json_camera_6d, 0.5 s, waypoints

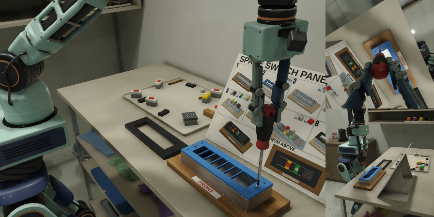R 211 9 609, 6 90 44, -94 20 -28, 31. Base. Camera 545, -6 -90 -44
{"arm": {"position": [0.211, 0.009, 0.609], "rotation": [0.342, 0.396, -0.852, -0.937, 0.205, -0.282], "gripper": 0.031}, "base": [0.000, 0.000, 0.000]}

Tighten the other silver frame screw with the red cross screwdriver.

{"arm": {"position": [0.210, 0.007, 0.612], "rotation": [0.996, -0.025, -0.084, -0.064, 0.444, -0.894], "gripper": 0.022}, "base": [0.000, -0.001, 0.000]}
